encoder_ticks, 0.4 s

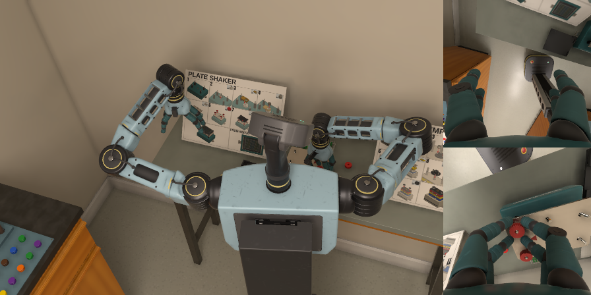R joints 91 41 -103 116 -95 78 -163, 400 -113 104, 0 0 -100, 52 85 0, 11, tips 19 -14 131, 19 14 131, -19 13 131, -19 -14 131. L joints 110 77 -80 113 -73 116 -50, 379 347 345, 0 0 -100, 0 -100 0, 112, tips 19 66 131, 19 -66 131, -19 -66 131, -19 66 131. Torso joints 780. Base. Camera -830 -96 1638, 64 17 -75, 12 -99 -12
3082,2515,871,3368,963,2935,192,11,19,-14,131,19,14,131,-19,13,131,-19,-14,131,3299,2929,1143,3331,1215,3362,1474,112,19,66,131,19,-66,131,-19,-66,131,-19,66,131,780,0,0,2048

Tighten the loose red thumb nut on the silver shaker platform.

3082,2514,871,3368,963,2935,185,2,19,-9,131,19,9,131,-19,9,131,-19,-9,131,3299,2929,1143,3331,1215,3362,1474,112,19,66,131,19,-66,131,-19,-66,131,-19,66,131,780,0,0,2048
